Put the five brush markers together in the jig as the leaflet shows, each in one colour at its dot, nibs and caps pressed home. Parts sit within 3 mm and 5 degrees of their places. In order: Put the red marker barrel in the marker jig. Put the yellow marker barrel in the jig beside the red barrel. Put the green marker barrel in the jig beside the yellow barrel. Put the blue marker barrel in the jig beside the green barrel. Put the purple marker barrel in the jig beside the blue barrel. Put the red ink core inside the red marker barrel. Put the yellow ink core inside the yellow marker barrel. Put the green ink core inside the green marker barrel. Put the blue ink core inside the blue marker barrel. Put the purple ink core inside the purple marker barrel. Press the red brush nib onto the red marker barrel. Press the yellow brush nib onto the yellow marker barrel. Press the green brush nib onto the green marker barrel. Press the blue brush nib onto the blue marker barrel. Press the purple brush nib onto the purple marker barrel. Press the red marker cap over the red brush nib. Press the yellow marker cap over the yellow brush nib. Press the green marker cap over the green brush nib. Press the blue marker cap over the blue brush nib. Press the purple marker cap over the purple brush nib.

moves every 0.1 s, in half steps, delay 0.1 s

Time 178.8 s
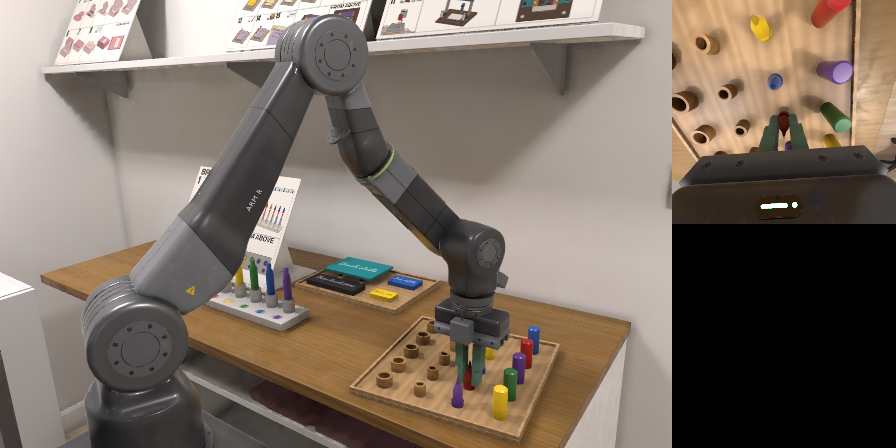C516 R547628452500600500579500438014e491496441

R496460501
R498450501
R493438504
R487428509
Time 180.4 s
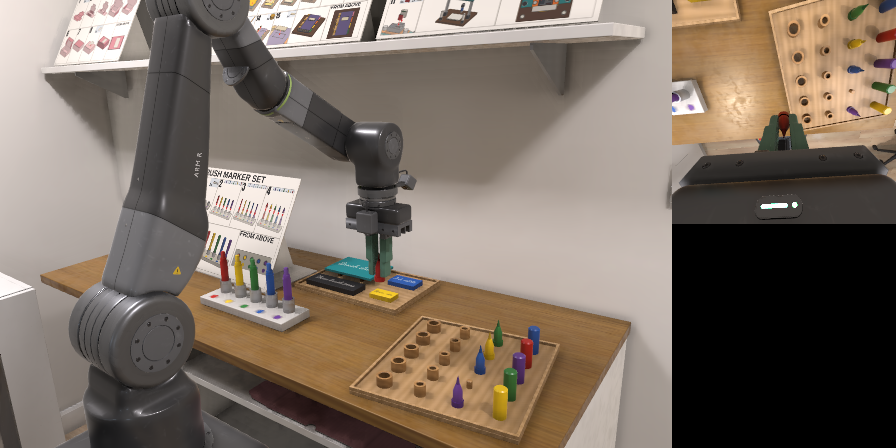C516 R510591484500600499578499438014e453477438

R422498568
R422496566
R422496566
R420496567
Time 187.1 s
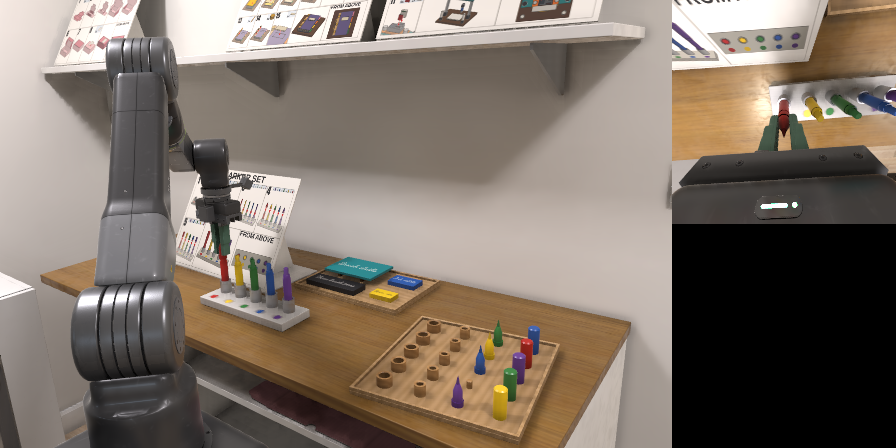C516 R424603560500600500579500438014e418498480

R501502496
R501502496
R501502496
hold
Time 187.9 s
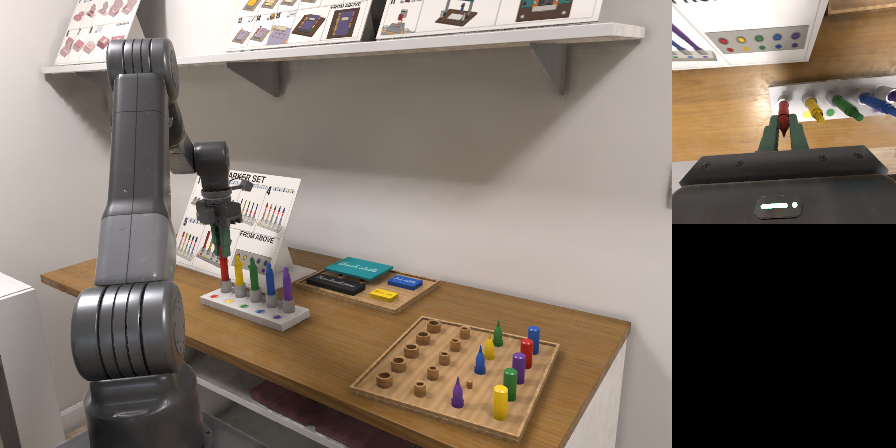C516 R424605560500600500579500438014e418498481

R501502496
hold
R499502498
hold
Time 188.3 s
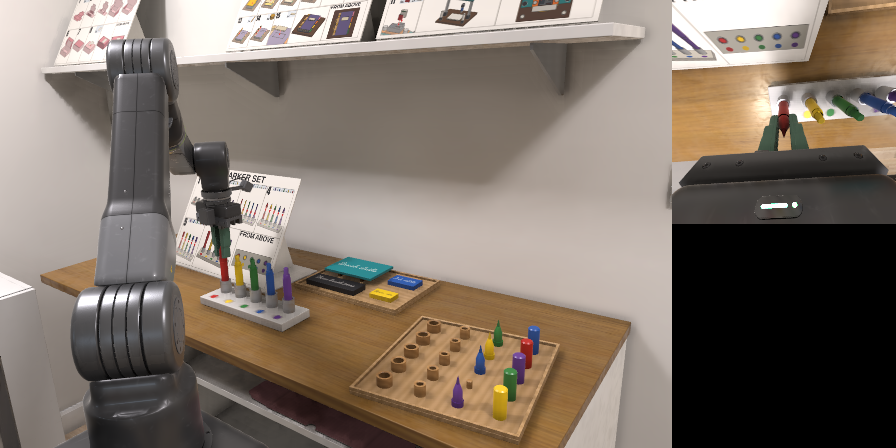C516 R424605559500600500579500438014e418498481

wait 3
R501502498
R499504498
R499506498
hold
R499508498
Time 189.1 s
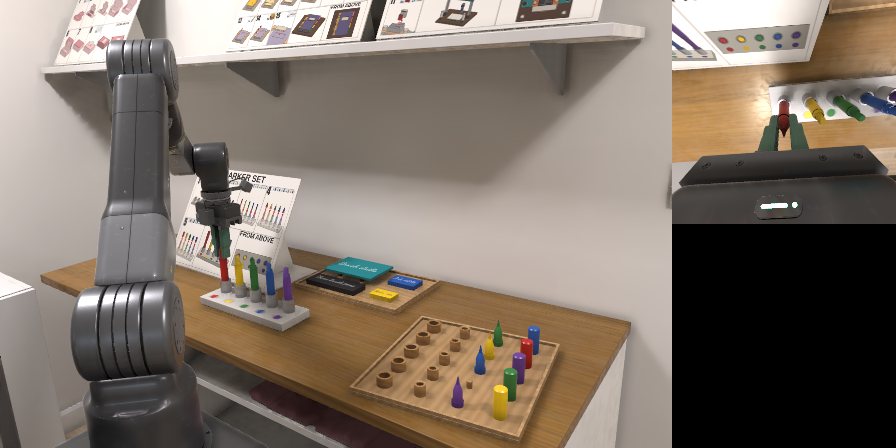C516 R424605560500600500579500438014e418498481

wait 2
R501506496
R501504496
R501500496
R499498496
R501496496
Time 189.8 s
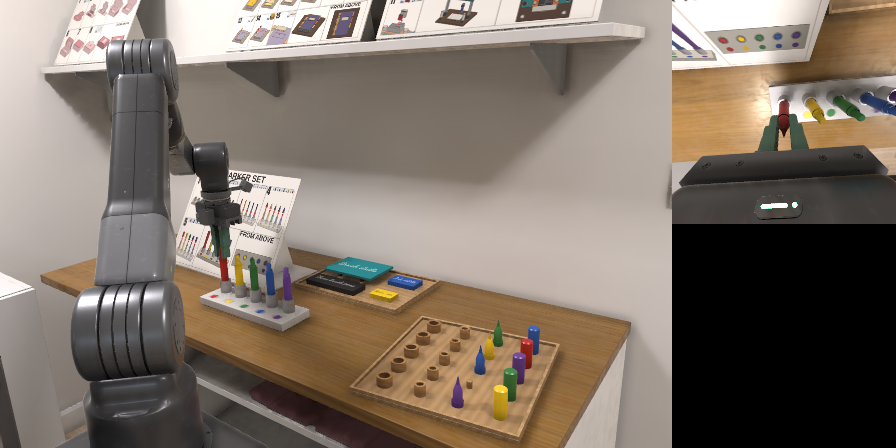C516 R424605560500600500579500438014e418498481

hold
R501494498
R501492498
hold
hold
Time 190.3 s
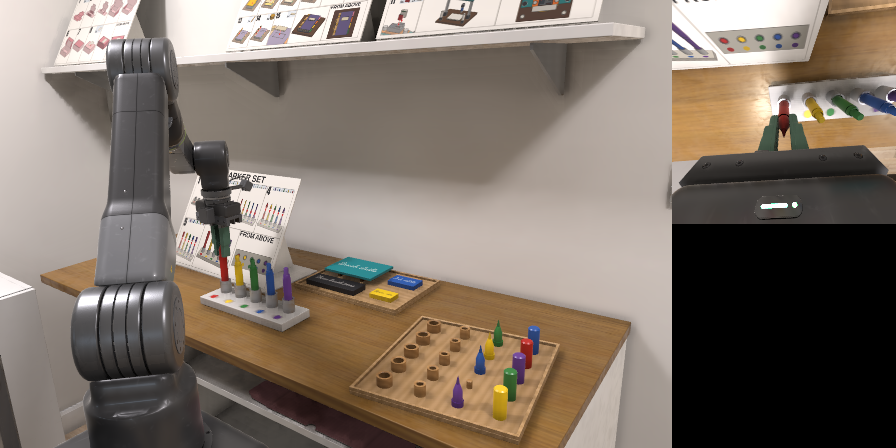C516 R424604560500600500579500438014e418498481

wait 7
R499500498
hold
R501502498
hold
R501500498
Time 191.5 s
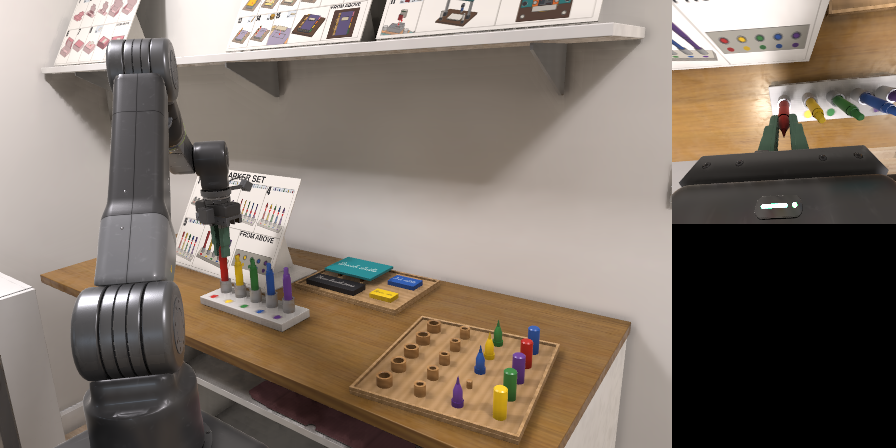C516 R424605560500600500579500438014e418498481

R501500498
hold
hold
hold
R501500496500500500517
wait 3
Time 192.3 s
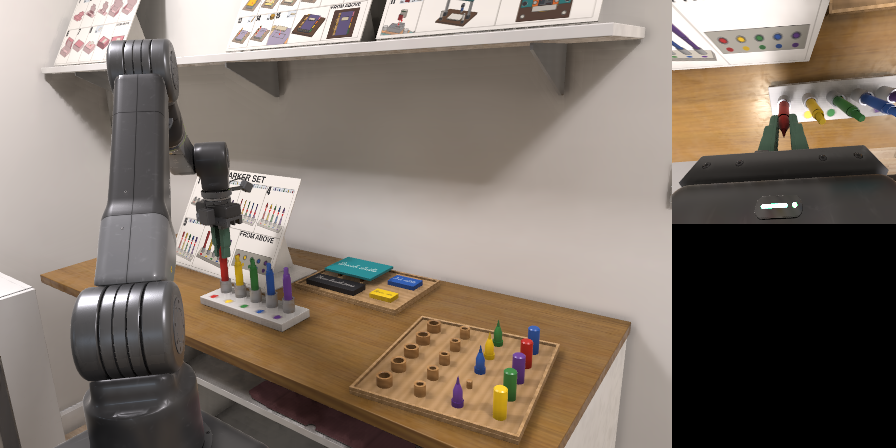C516 R424605560500600500579500438014e418498481

hold
hold
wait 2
R499486498
R499472498
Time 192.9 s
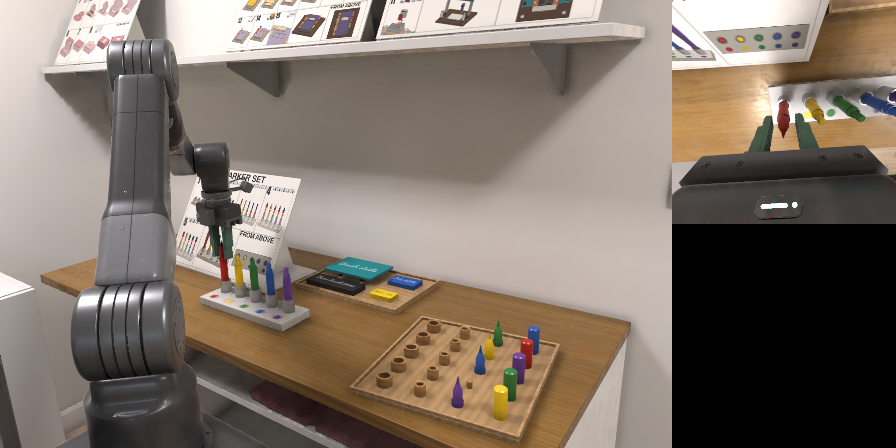C516 R424605560500600499579500438031e418498481

R501458498
R502448499
R503448497
R504454495
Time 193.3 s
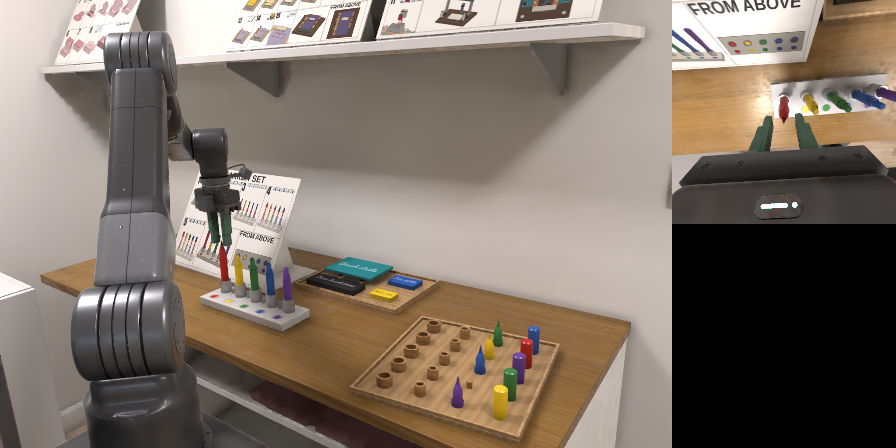C516 R425596560500600500579500438031e419496478

R511464491
R523472483
R540478476
R553484467
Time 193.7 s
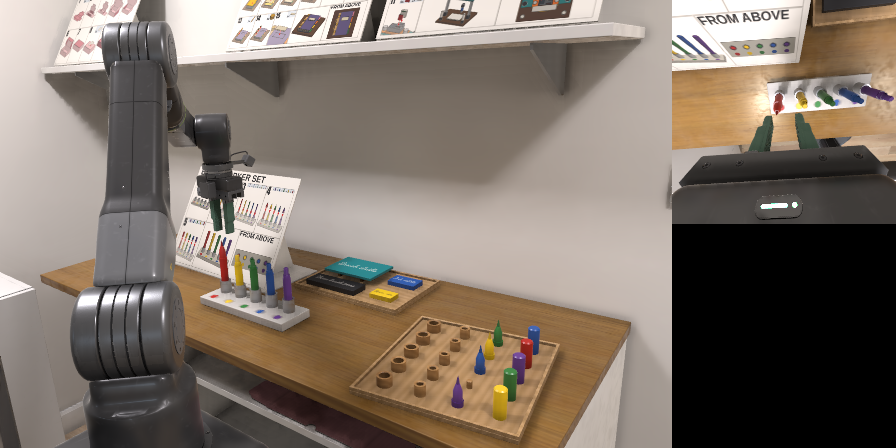C516 R428588558500600500579500438031e420492474

R568490456
R581494447
R588500443
R590504442501500498503
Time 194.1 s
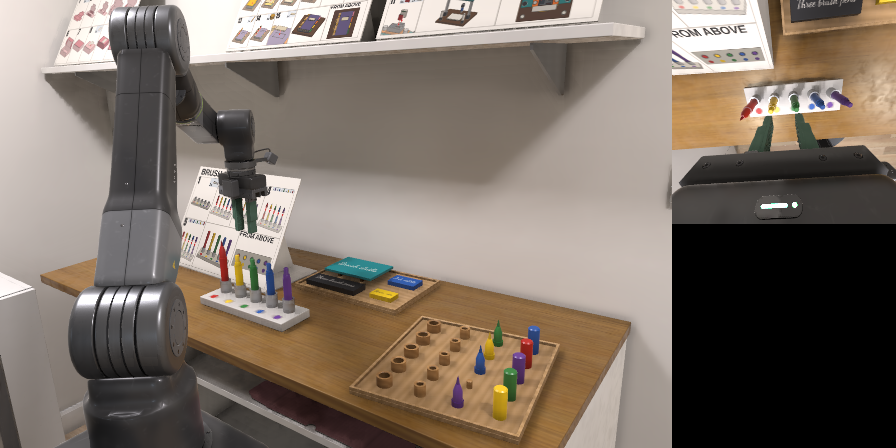C516 R444587548499600500579500438031e427488468

R591506438
R592508436
R594508436
R595506439
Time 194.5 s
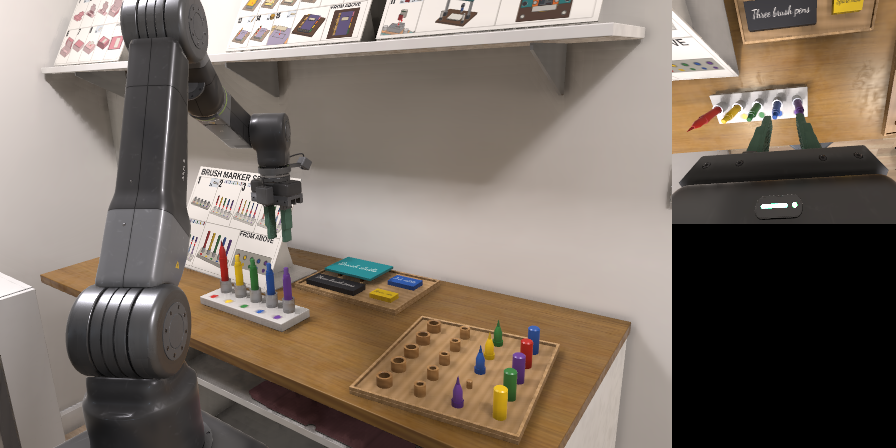C516 R465589535500600500579500438034e435484461

R595506439
R593508438
R593508438
R593508438
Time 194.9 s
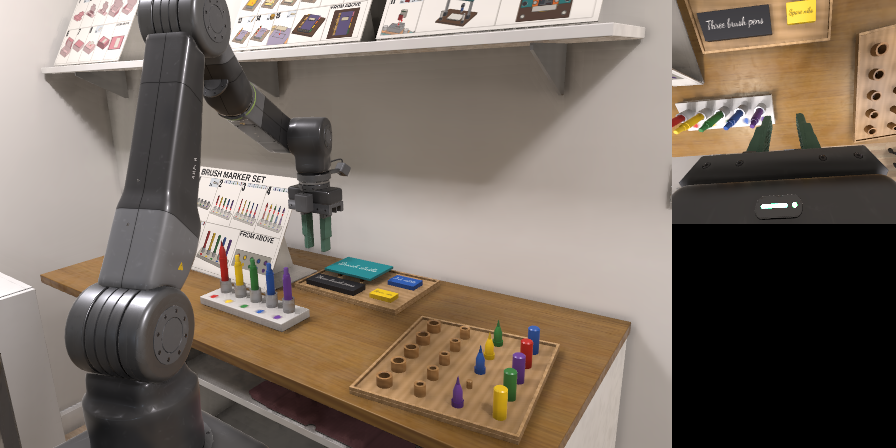C516 R486591522500600500579500438034e443482456

R593510440
R592510442
R595510441
R595508439
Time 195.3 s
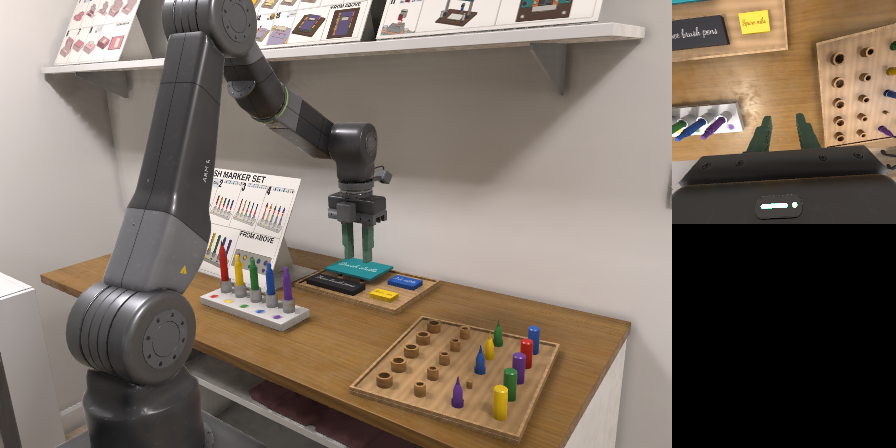C516 R507593509500600500579500438034e453483453

R593508438
R591506440
R591508440
R593510440
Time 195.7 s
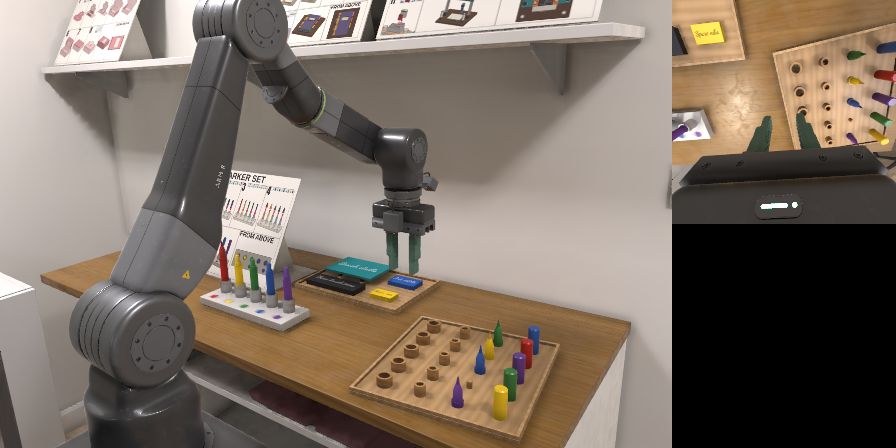C516 R528595496500600500579500438034e464485451

R592512444
R589516446
R582524452
R572532457
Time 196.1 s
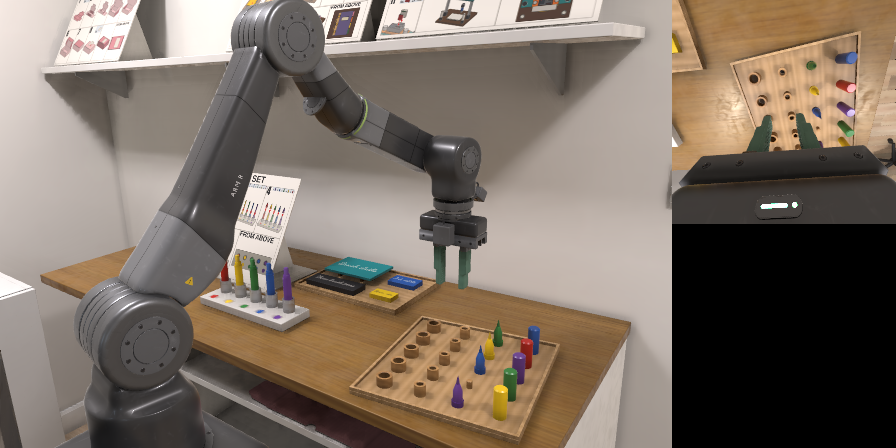C516 R548599484500600500579500438034e476490449

R557538464
R543542470
R529550479
R518558486
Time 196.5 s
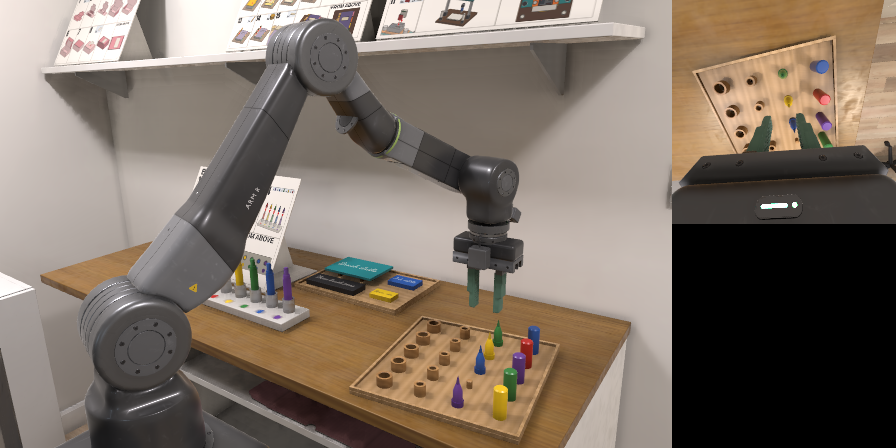C516 R560608477500600500579500438034e487497449

R508558494
R501552498500500500500
R498540499
R496528499
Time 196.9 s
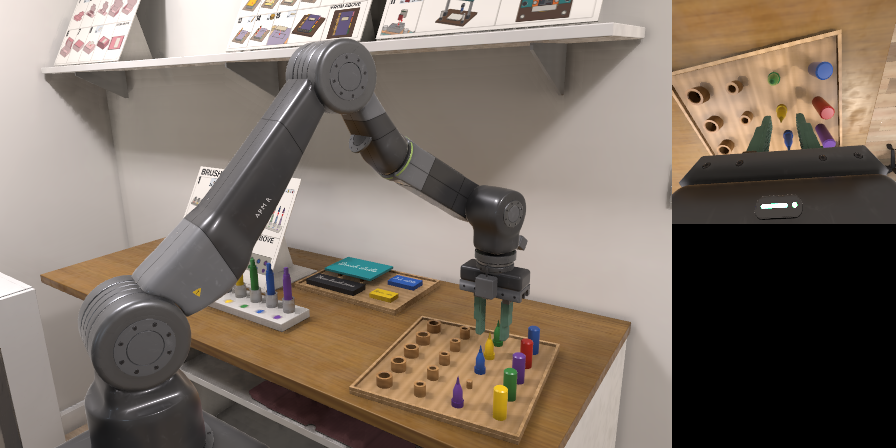C516 R562621475500600500579500438034e494503451

R496514499
hold
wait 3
R496498501
R495498503
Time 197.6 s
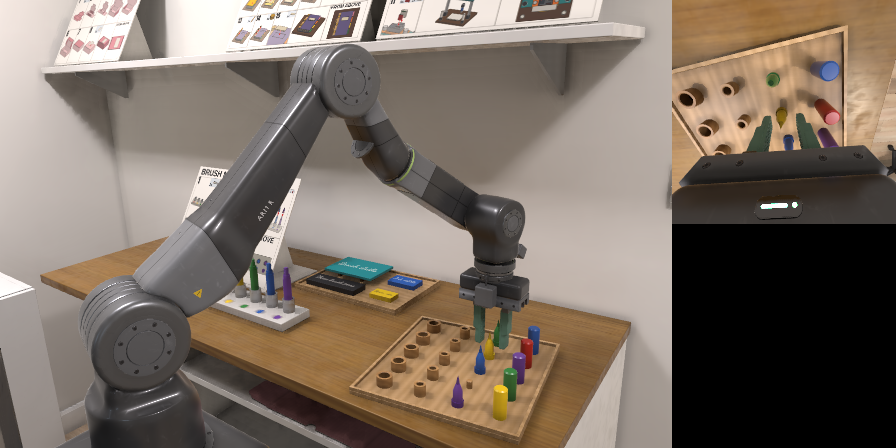C516 R562623475500600500579500438034e495505452

hold
hold
hold
R498506501
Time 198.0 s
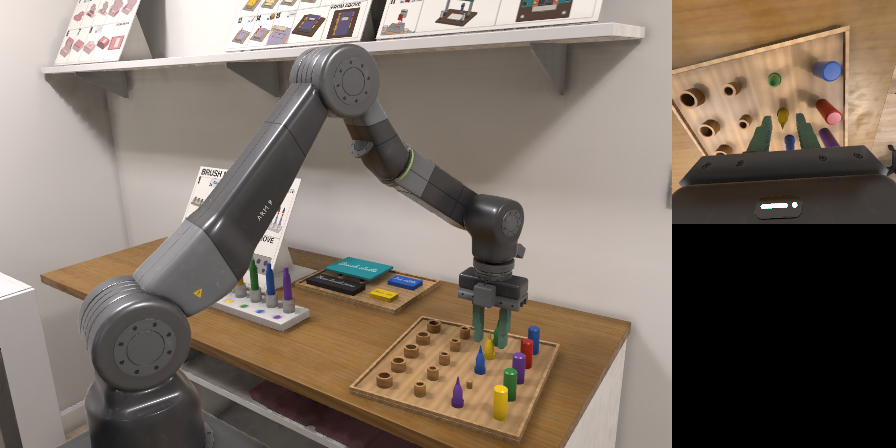C516 R562623476500600500579500438034e495505452

R496512501
R495516503
R496514501
R496512501
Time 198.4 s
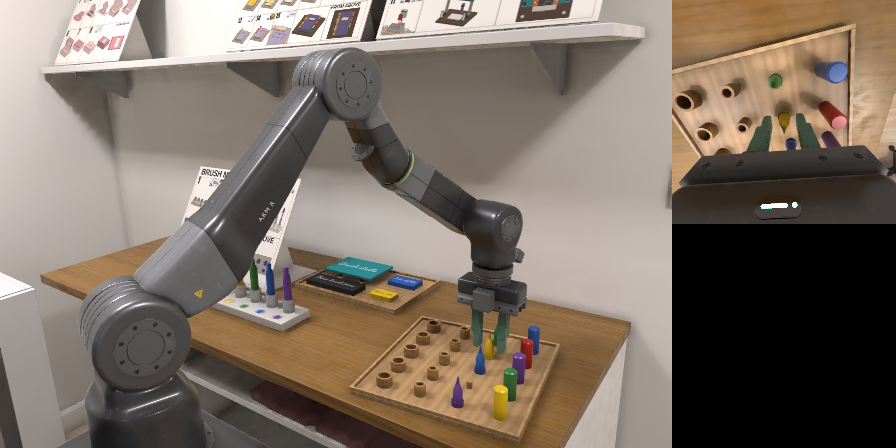C516 R562626476500600500579500438034e496506453

R498508499
hold
hold
R498498499
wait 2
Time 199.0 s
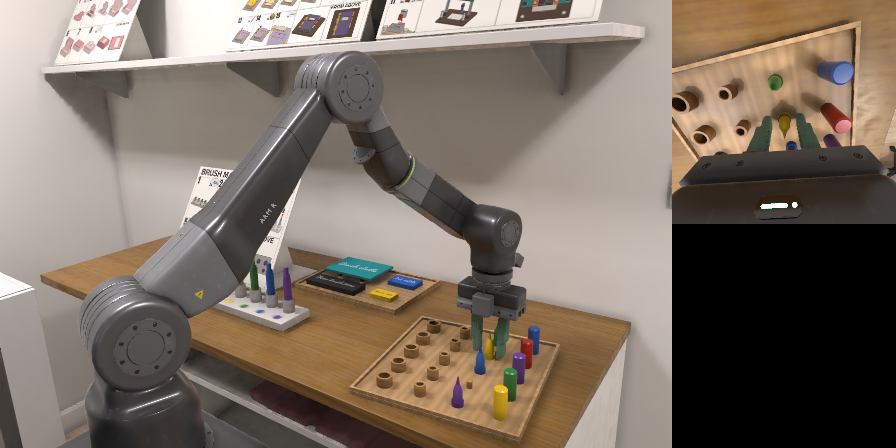C516 R561628476500600500579500438034e496507453

R498498499500500500466
hold
hold
hold
hold
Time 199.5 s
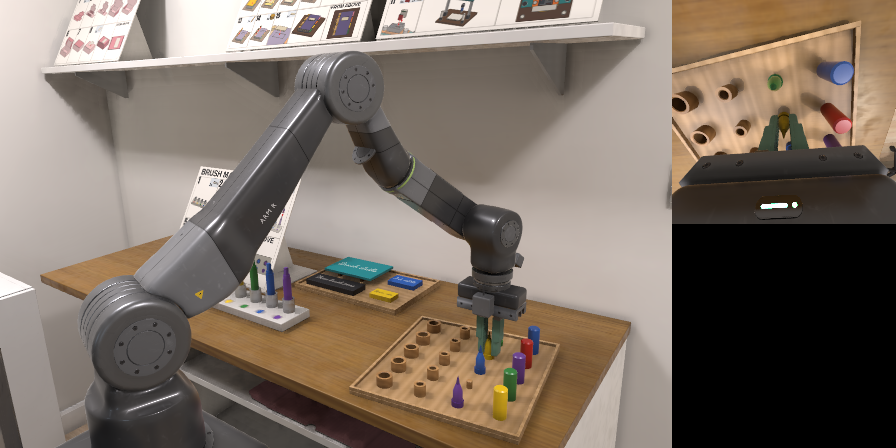C516 R562628476500600500579500438014e496507453

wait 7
R498488499
R499474498
R496458499
R493448504
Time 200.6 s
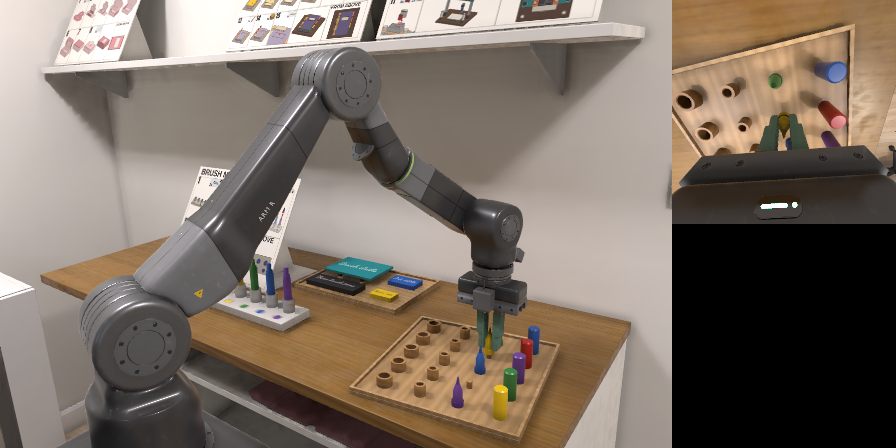C516 R562624476500600500579500438014e495506453

R487434509
R480426513
R471424517
R461428521
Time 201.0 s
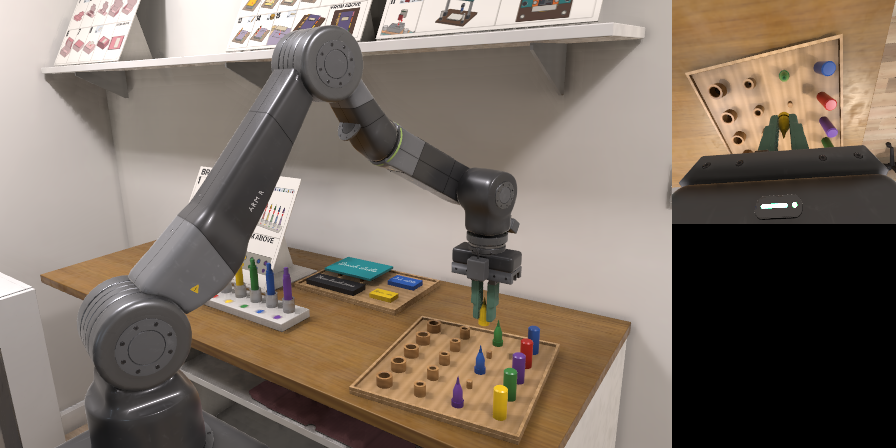C516 R559610478500600500579500438014e489499450

R451436526
R442446532
R427452540
R417458546
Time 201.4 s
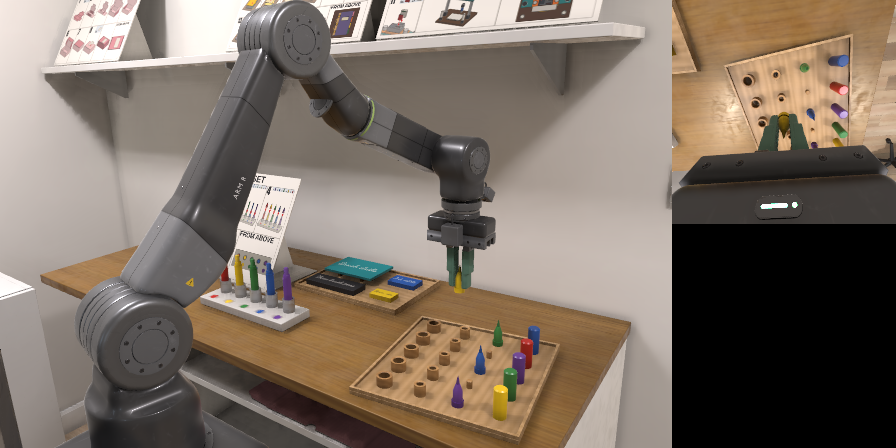C516 R547597485500600500578500438014e478491449

R410470548
R407482552
R407490553
R406496555
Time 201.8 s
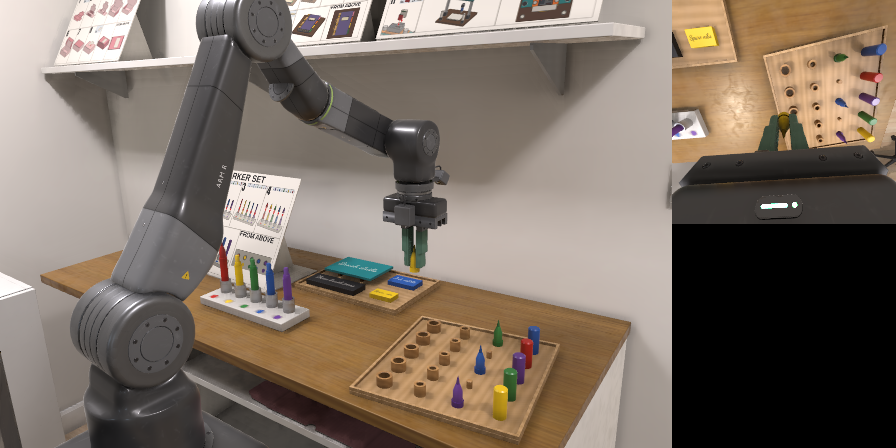C516 R528591496500600500579500438014e465485449

R406496557
R404496557
R402496554
R403496552
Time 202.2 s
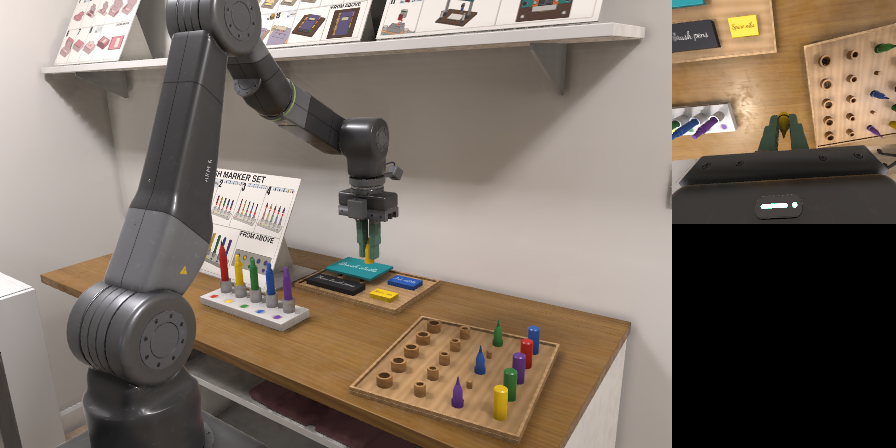C516 R507591509500600499578500438014e454482451

R404494555
R406494557
R406494557
R406494555
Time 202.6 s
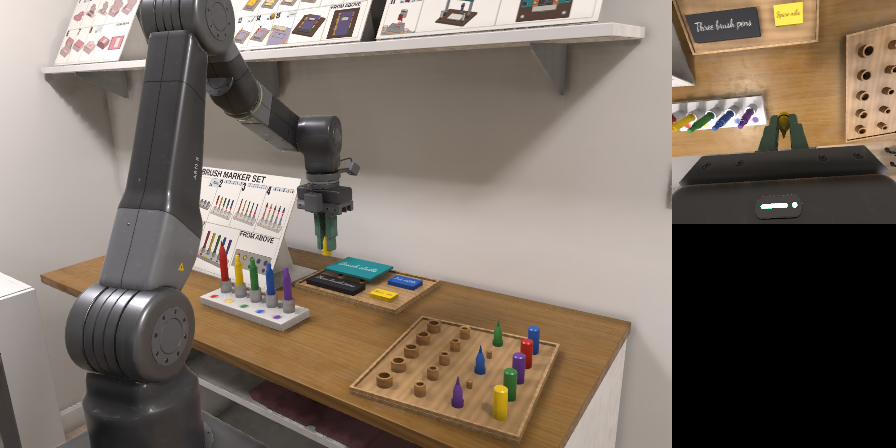C516 R485590521500600499579499438014e445482454

R405494553
R405494553
R407496553
R409500552
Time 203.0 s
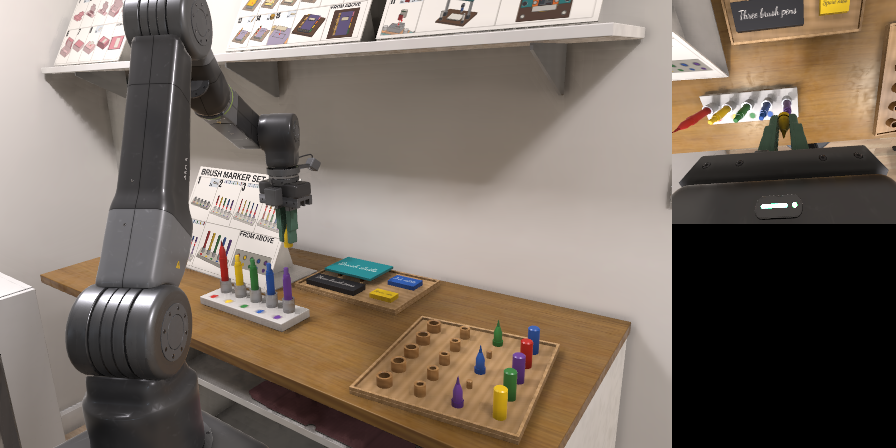C516 R464589534500600499578499438014e437483459

R412502551
R417500548
R426504542
R437508535
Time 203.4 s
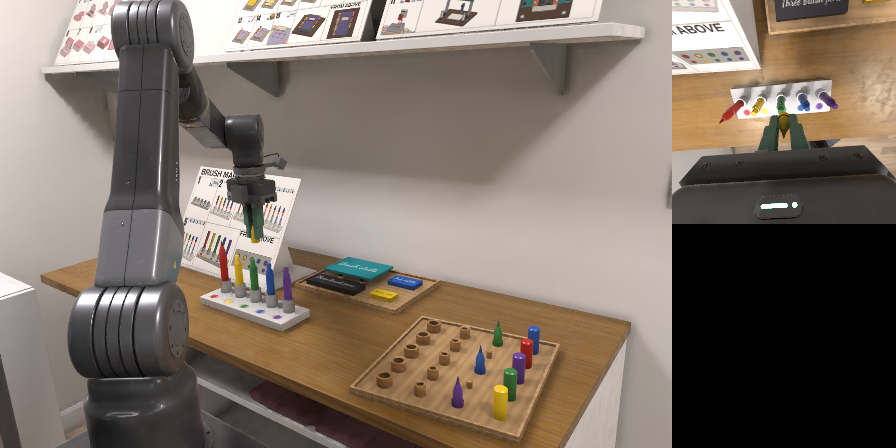C516 R445589545500600499579499438014e429486465

R451514526
R464516519
R478520511
R491518504
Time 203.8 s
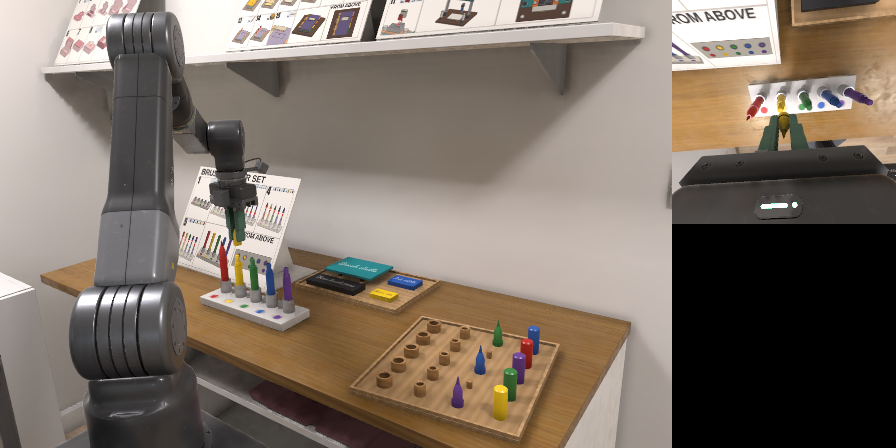C516 R435593551500600499579500438014e424490470

R498510499
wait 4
R501498496
R502498494
hold
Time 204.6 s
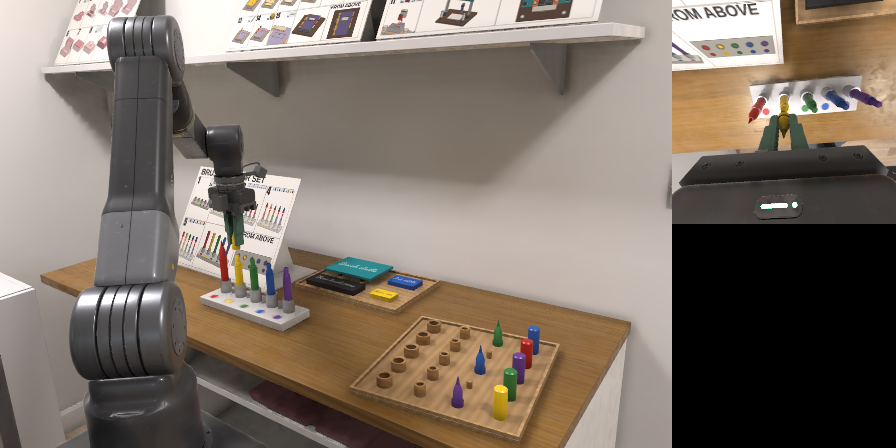C516 R435595552500600500579500438014e424491472

hold
hold
R501502498
R500506500
R498508499
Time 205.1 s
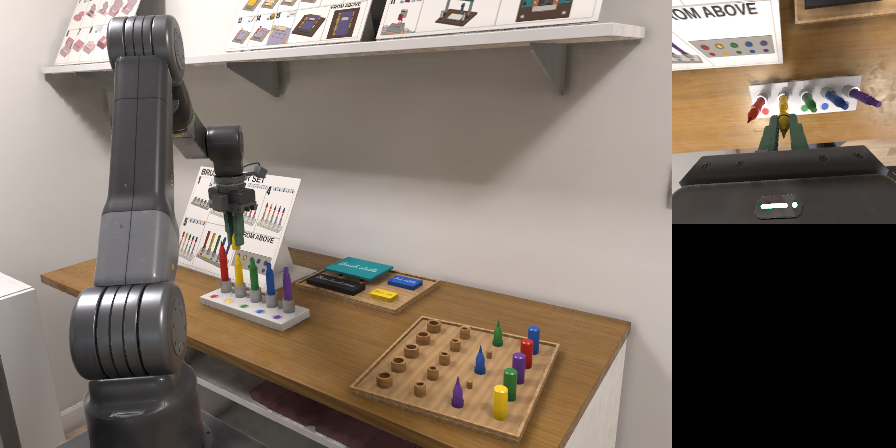C516 R435595551500600500579500438014e424491472

R499508498
R499506498
R501502498
R501500498
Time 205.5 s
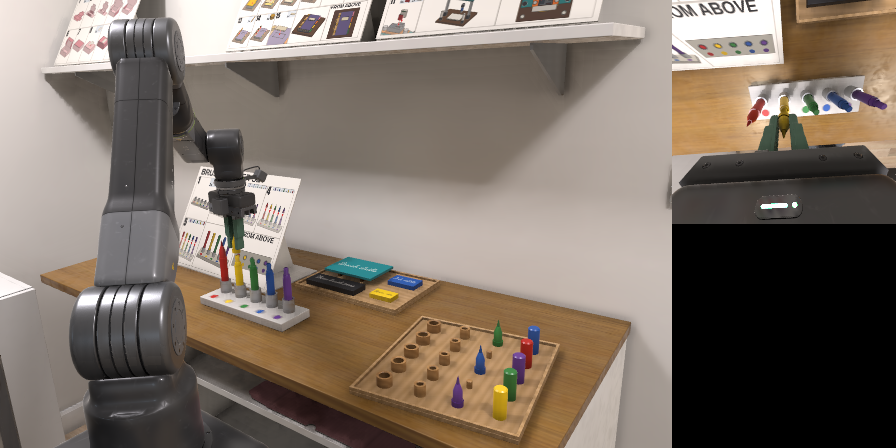C516 R434597552500600500579500438014e423491473

hold
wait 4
R501500496
R499502496
R499504496
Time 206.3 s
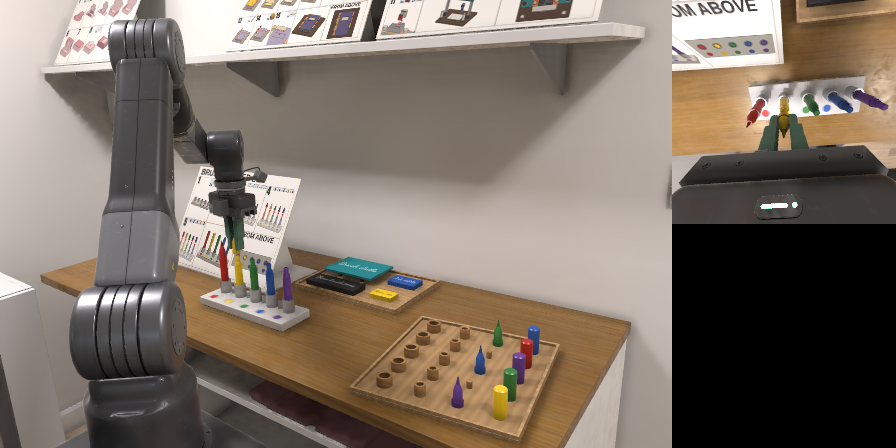C516 R435598552500600500579500438014e423492473

R501504496
hold
R501502498
R501504498
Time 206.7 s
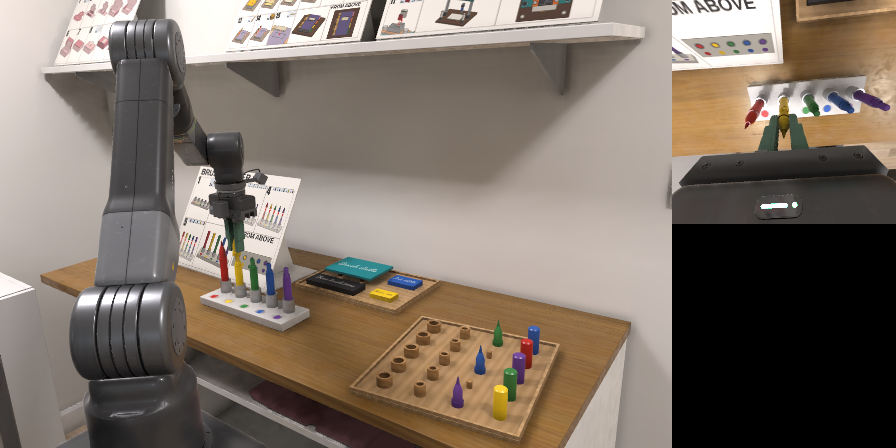C516 R435599552500600500579500438014e423492474

R501506498
R501506498
R499506496
R499506496
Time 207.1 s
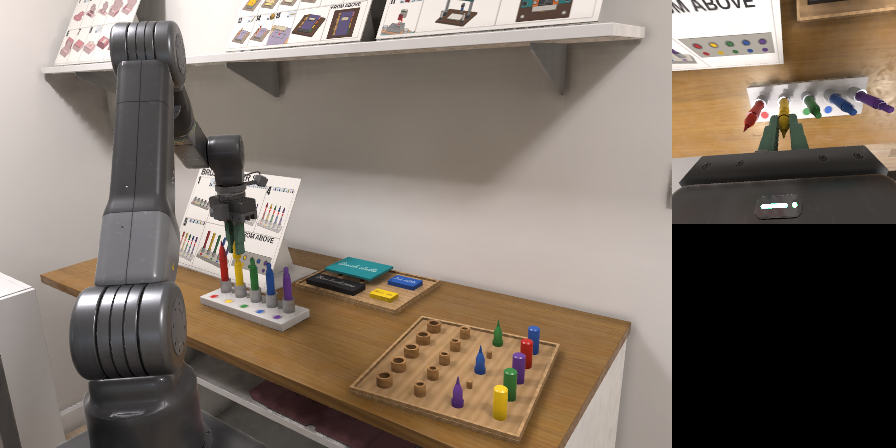C516 R435601552500600500579500438014e423492474

R501506496
R501506498
R501504498
R501504498
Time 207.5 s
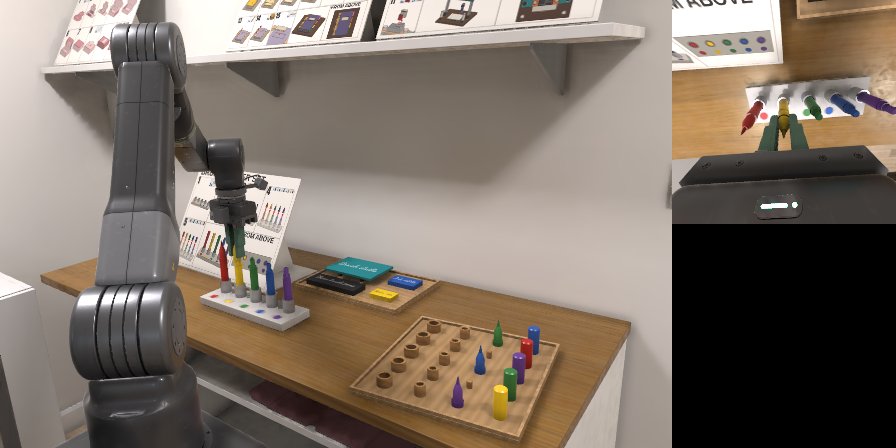C516 R435602551500600500579500438014e423493475

hold
R501502498
R499502498
R499502498
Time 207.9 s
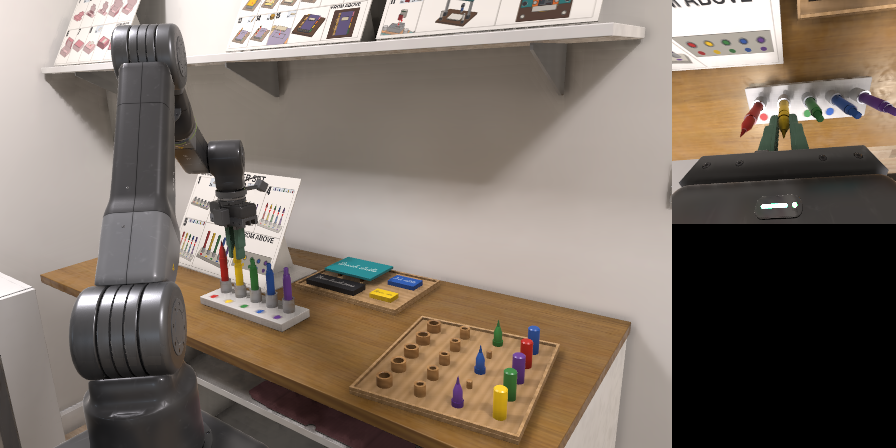C516 R435603552500600500579500438014e423493476

hold
R501500496
R501502496
R501502498
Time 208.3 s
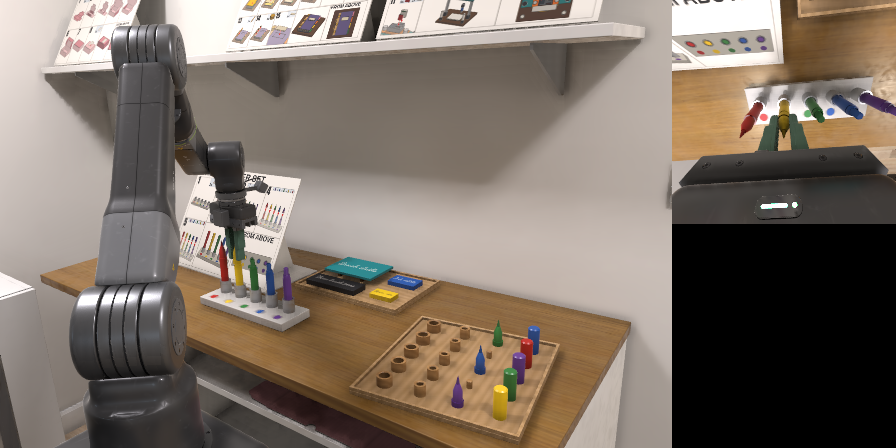C516 R434604552500600500579500438014e423493476

R501502498
hold
R501502496
hold
